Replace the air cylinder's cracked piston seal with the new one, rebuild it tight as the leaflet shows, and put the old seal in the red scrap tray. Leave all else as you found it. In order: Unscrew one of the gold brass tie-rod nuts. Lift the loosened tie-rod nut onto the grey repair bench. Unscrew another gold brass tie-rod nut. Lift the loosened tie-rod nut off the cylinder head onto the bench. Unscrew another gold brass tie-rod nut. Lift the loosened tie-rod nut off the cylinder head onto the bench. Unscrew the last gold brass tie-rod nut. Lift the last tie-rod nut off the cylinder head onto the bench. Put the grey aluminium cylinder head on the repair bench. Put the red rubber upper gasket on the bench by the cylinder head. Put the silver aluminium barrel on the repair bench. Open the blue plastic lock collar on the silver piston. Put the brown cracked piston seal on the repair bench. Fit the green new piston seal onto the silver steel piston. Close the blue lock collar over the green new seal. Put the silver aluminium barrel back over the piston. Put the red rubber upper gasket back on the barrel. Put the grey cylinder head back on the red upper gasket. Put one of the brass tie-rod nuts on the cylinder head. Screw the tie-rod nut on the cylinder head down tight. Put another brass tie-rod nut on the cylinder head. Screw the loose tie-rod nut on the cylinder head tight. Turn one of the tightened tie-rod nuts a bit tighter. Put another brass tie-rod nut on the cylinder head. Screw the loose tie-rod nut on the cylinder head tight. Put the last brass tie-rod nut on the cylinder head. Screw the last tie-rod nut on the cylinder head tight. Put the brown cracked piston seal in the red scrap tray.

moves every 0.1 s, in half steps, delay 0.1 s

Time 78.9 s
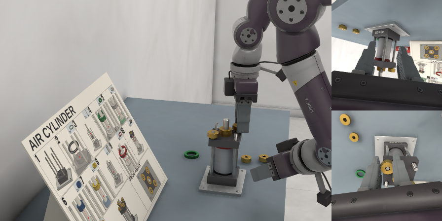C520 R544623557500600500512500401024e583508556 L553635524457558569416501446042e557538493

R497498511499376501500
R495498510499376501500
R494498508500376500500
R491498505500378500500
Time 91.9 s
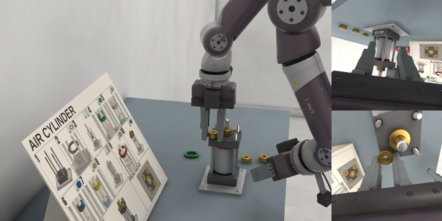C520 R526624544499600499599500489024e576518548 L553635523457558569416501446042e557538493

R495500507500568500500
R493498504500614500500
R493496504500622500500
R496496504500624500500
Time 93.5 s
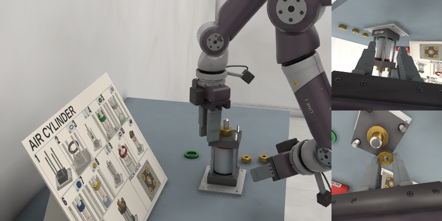C520 R524624545499600500554501416025e576519549 L553635524457558569416501446042e557538493

R511498498500376500500
R511498500500376500500
R511498503500394500510
R504498504500472500500
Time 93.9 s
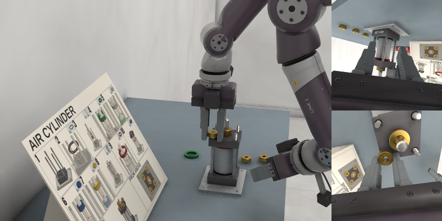C520 R526624544499600500599501488025e577518548 L553635523457558569416501446042e557538493

R495498507500562500500
R493498504500610500500
R494498503500620500500
R497498506500620500500
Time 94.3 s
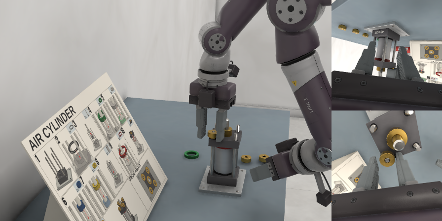C520 R525624545499600500586501448035e576519549 L553635524457558569416501446042e557538493

R497498508500620500500
R498498510500620500500
R500498511500618500500
R502498511500620500500
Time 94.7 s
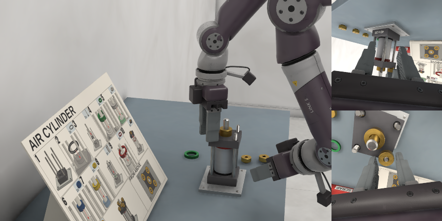C520 R524624547499600500517500401035e576519549 L553635524457558569416501446042e557538493

R504498510500614500500
R504498504500572500500
hold
R503498500499504501500
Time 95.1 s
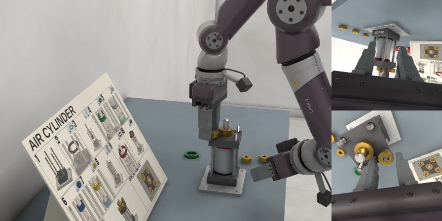C520 R524624548499600500454500411035e576519550 L553635524457558569416501446042e557538493

hold
hold
R502498496500452500465
R500498492501404499500
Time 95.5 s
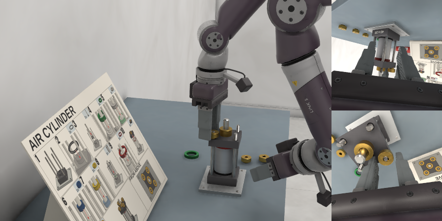C520 R524624548499600500456499410035e576519551 L553635524457558569416501446042e557538493

R502498490501380499500
R505498490500378500500
R509498492499378501500
R510498493499378499500
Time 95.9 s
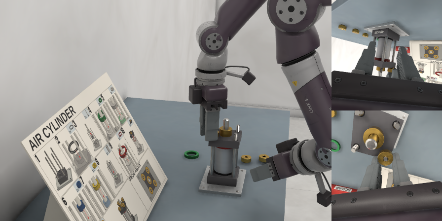C520 R524623546500600500527500404024e576520549 L553635524457558569416501446042e557538493

R512498495499380499500
R511498498499380499500
R513498499497380500500
R511498503497396500510
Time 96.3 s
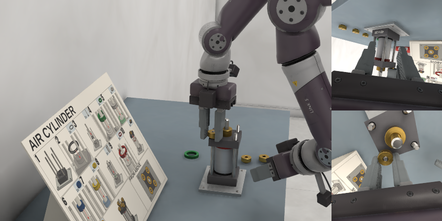C520 R525623544500600500591500459024e576519548 L553635523457558569416501446042e557538493

R504498504500478500500
R496498504501568499500
R493498501501614499500
R493498504500624500500
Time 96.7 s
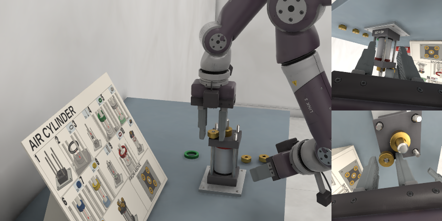C520 R526623545500600500597500477034e577518548 L553635524457558569416501446042e557538493

R495498507500624500500
R497498508500624500500
R498498510501622499500
R500498511501624499500
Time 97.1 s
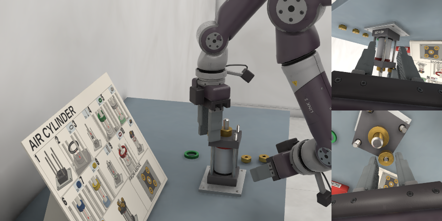C520 R524623546500600500544500410034e576520549 L553635524457558569416501446042e557538493

R502498511501624501500
R505498509501608501466
R504498502500524500500
R503498494500436500500
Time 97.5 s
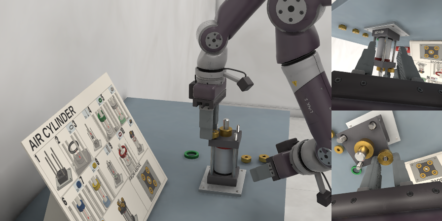C520 R524623548500600500461500408025e576519550 L553635524457558569416501446042e557538493

R503498492500386500500
R505498490499374499500
R507498490499376499500
R510498493497374500500
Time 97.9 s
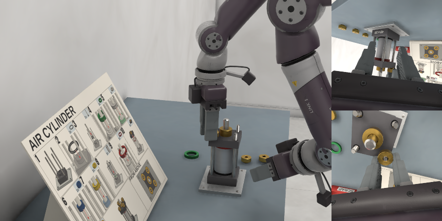C520 R524623546500600500523500403025e576520549 L553635524457558569416501446042e557538493

R512498495497376500500
R511498498497376500500
R513498499500378500500
R511498503500394500510
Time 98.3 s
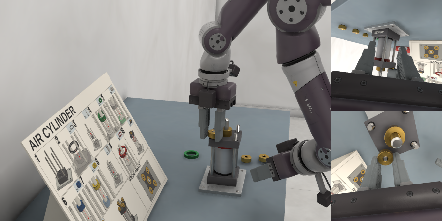C520 R525623544500600500590500457025e577519548 L553635523457558569416501446042e557538493

R504498504500476500500
R496498504500566500500
R493498504500612500500
R493498504500624500500
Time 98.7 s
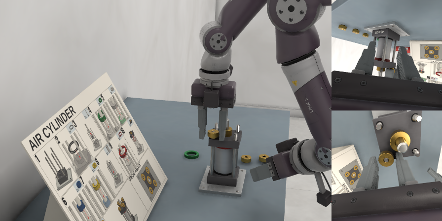C520 R526623545500600500594500467035e577518548 L553635524457558569416501446042e557538493

R494498505501624499500
R497498508501626499500
R500498511500624500500
R500498511500622500500
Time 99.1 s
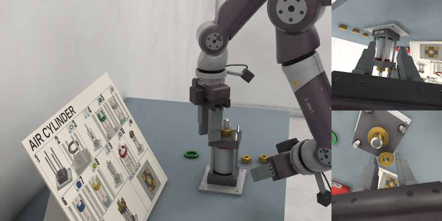C520 R524623546500600500543500410035e576520549 L553635524457558569416501446042e557538493

R502498511500622500500
R504498507500608500465
R503498500500526500500
R502498496500434500500
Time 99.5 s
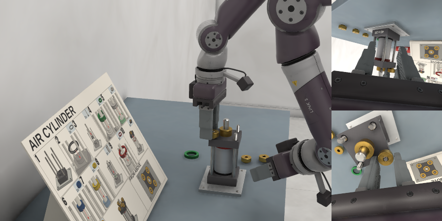C520 R524623548500600499457499410025e576519551 L553635524457558569416501446042e557538493

R502498490500384500500
R505498490499374501500
R506498492499376501500
R507498493499378501500
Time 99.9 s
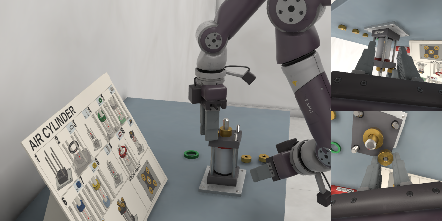C520 R524623546500600500534500406024e576520549 L553635524457558569416501446042e557538493

R510498493499376501500
R511498498499378501500
R513498499500376500500
R511498500500392500510
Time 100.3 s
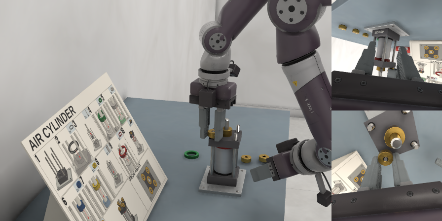C520 R526623544499600500595500467024e577519548 L553635524457558569416501446042e557538493

R504498504500474500500
R497498503500564500500
R494498503501610499500
R493498504501620499500
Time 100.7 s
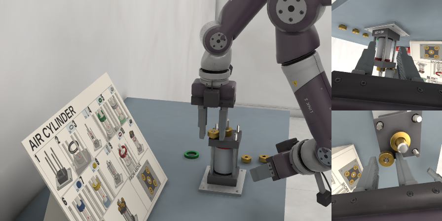C520 R526623545500600500595500468034e577518549 L553635524457558569416501446042e557538493

R494498505500620500500
R497498508500622500500
R498498510500620500500
R500498511501618499500
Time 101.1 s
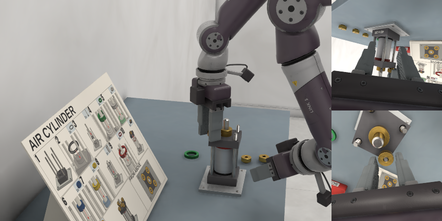C520 R524623546500600500537500407034e576519549 L553635524457558569416501446042e557538493

R501498510501620499500
R504498510500614500500
R505498506501572501500
R503498503500528500500
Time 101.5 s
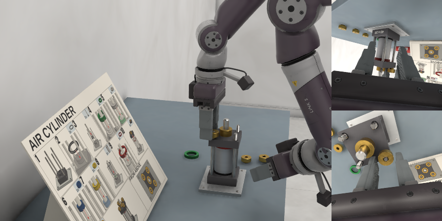C520 R524623548500600500458500409034e576520550 L553635524457558569416501446042e557538493

R503498500500504500500
hold
hold
R500498494500452500466
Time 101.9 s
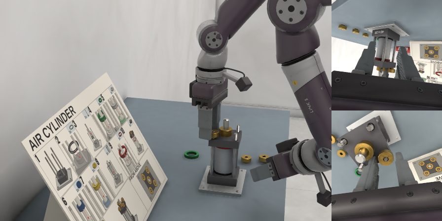C520 R524623548500600500453500411034e576519551 L553635524457558569416501446042e557538493

R500498492499404501500
R500498489499380501500
R505498490499380501500
R506498492499380501500
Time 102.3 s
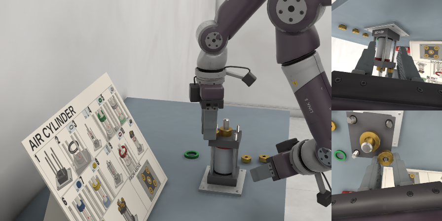C520 R524623546500600500517500401025e576520550 L553635524457558569416501446042e557538493

R507498493499380501500
R509498495499380501500
R510498496499380501500
R511498498499380501500
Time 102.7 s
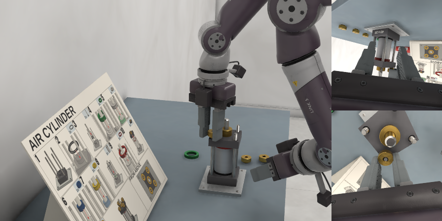C520 R525623544499600500586500449025e577519549 L553635524457558569416501446042e557538493

R511498500500396500510
R503498503500476500500
R496498501500568500500
R491498503500616500500
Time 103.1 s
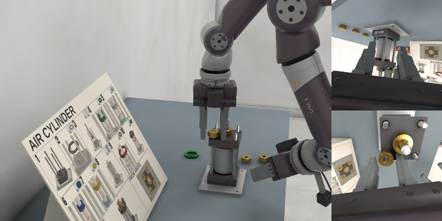C520 R526623544500600500600500496035e577518548 L553635524457558569416501446042e557538493

R493498504500624500500
R495498507500624500500
R498498510500624500500
R500498511500622500500
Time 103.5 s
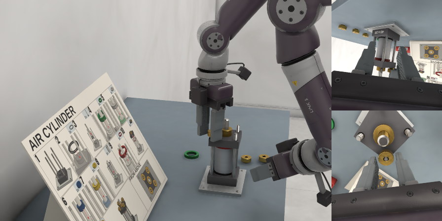C520 R524623545500600500562500421035e576519549 L553635524457558569416501446042e557538493

R501498510500624500500
R503498509500624500500
R503498509500608500465
R503498503500526500500
